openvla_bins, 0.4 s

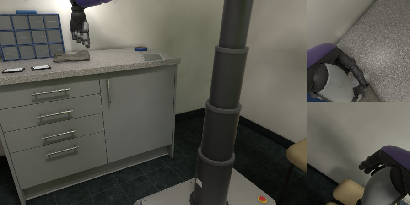R 844 -572 1109, 0 92 39, 89 -18 43, 168, tips 26 -18 216, 37 182 218, 7 183 219, -22 184 213, -49 181 180. L -514 -435 1655, 18 96 -20, 24 -24 -94, 0, tips 29 -77 210, 39 -96 213, 4 -75 124, -17 -71 111, -37 -70 100. Camera 1231, 0 -92 -39

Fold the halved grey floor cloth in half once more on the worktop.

128 128 128 128 128 128 255 128 128 128 128 128 128 128 128 128 128 128 128 128 128 128 116 145 131 129 130 129 29 125 156 137 124 104 136 127 127 135 128 128 133 128 130 132
